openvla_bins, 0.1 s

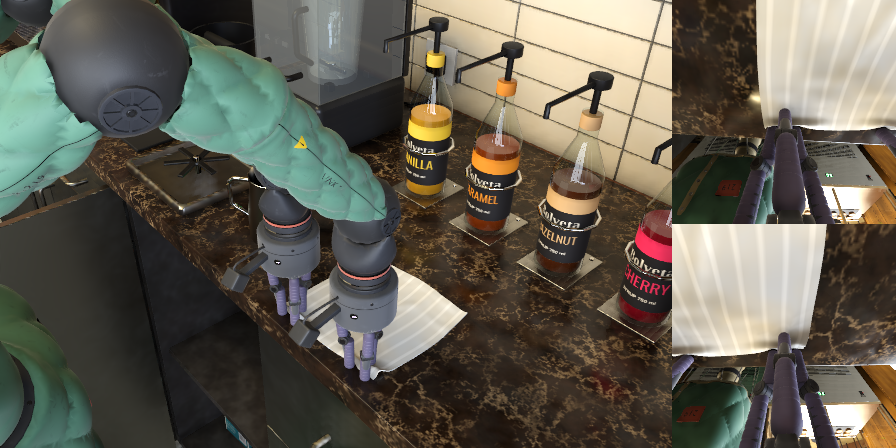R 34 182 899, 0 81 58, 95 17 -25, 20. L -62 123 983, 1 81 58, 95 17 -25, 20. Camera 681, 0 -82 -58

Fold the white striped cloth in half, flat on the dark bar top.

129 128 129 128 128 128 25 129 128 129 128 129 127 24
